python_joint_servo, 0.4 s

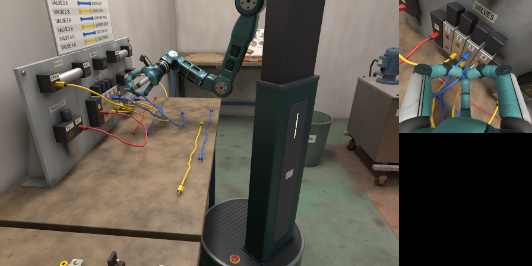R joints -31 11 109 73 -90 58, 370 398 980, 26 83 -49, 90 -39 -18, 11, tips 0 -15 136, 9 5 133, -14 8 136. Torso joints 675. Base. Camera -690 864 1290, 71 -56 -42, -62 -78 -2
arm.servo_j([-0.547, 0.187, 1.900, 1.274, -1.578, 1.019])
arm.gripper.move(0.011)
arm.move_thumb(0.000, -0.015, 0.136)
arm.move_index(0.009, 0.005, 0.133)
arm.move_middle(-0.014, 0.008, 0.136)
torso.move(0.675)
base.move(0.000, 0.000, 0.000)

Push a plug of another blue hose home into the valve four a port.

arm.servo_j([-0.551, 0.216, 1.724, 1.294, -1.476, 0.919])
arm.gripper.move(0.000)
arm.move_thumb(0.000, -0.010, 0.132)
arm.move_index(0.009, 0.006, 0.135)
arm.move_middle(-0.006, 0.002, 0.129)
